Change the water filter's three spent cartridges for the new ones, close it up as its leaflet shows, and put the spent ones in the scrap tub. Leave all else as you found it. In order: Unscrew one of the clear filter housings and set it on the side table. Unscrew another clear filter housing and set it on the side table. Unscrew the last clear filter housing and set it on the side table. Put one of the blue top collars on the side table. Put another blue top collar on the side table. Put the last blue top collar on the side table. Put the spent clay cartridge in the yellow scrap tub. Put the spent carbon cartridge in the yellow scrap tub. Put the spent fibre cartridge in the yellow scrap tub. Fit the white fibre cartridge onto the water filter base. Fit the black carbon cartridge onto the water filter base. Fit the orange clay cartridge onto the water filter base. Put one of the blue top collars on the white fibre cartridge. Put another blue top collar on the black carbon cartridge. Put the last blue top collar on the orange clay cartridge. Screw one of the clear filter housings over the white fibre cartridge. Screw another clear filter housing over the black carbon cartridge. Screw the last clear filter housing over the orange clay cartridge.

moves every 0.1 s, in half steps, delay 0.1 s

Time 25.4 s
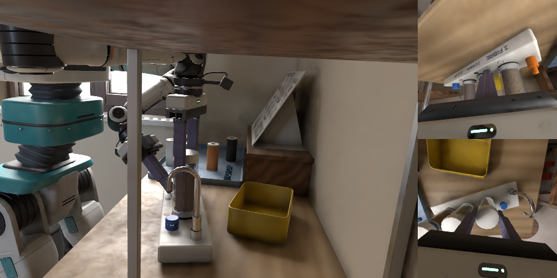C512 R489556424500600500470500405058e431492376 L479581455565566462550500587000e480499527

R501494501500466500500
R501494501500466500500
R501494501500466500500
R501494501500466500500
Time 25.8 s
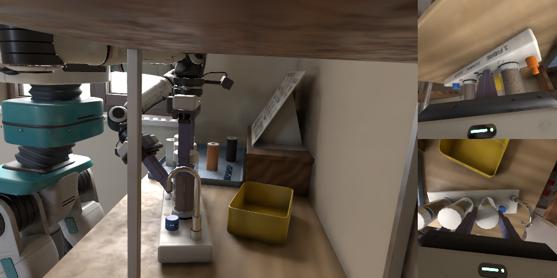C512 R489556424500600500496500400058e431492376 L479581455565566462550500587000e480499528

R501494501500464500500
R503494503500464500500
R503494503500466500500
R503494503500468500500
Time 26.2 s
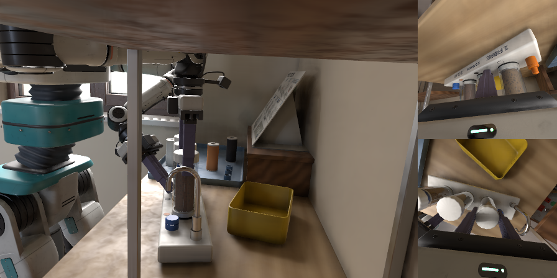C512 R489556424501600500522500403058e431492376 L479581455565566462550500587000e480499528

R503494503500474500500
R503494503500482500500
R503494503500490500500e501490501
hold
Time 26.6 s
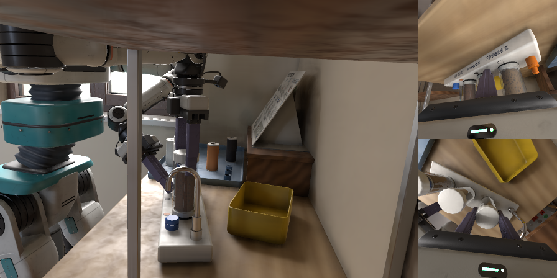C512 R489556424501600500541500409058e431492376 L479581455565566462550500587000e480499528

hold
hold
R503496503 L496518507
R503500503 L496516507
L497514506
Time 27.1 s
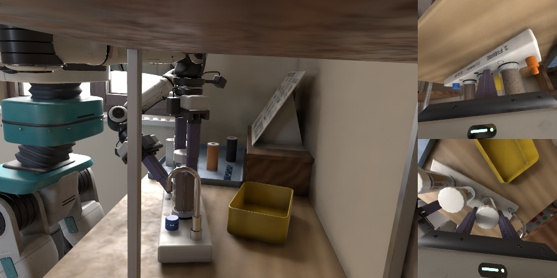C512 R489556424501600500542500409058e431492376 L479581455565566462550500587000e480499528

L499510504
hold
hold
R501500501500500500514
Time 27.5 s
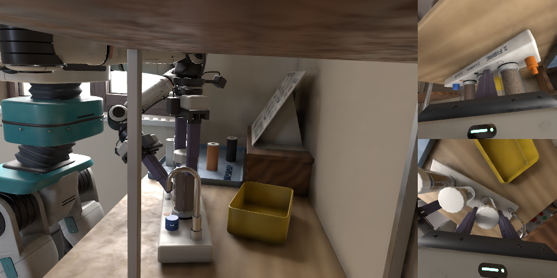C512 R489556424501600500542500409058e431492376 L479581455564567463550500586000e480499528

R501500501500500500511
hold
hold
hold
hold
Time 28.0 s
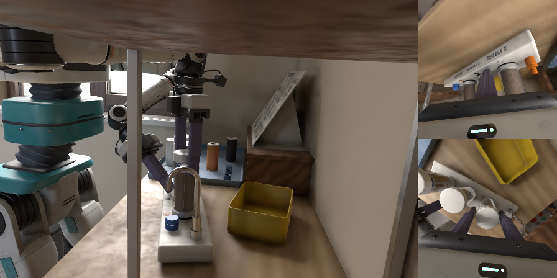C512 R490556425501600500543500410069e431491376 L479581455564567463550500586000e480499528

hold
hold
R500502500
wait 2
R500502500500514500500
